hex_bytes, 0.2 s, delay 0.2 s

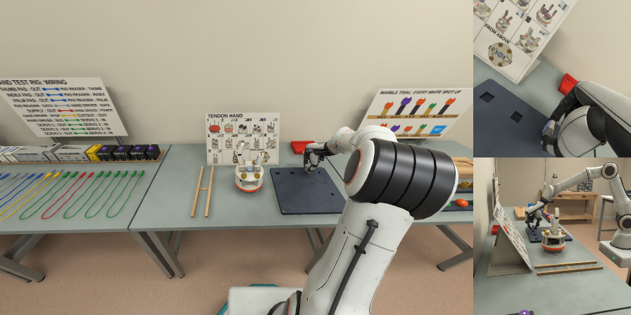R 381 585 645, 0 100 0, -3 0 100, 7, tips 22 46 176, 22 86 178, 8 61 105, -14 57 94, -31 56 85. Base. Camera 620, 0 62 78, 100 0 0

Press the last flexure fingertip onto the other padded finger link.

800800800800800800FEE8008008008007F77F8800800800800800800800800800800800800
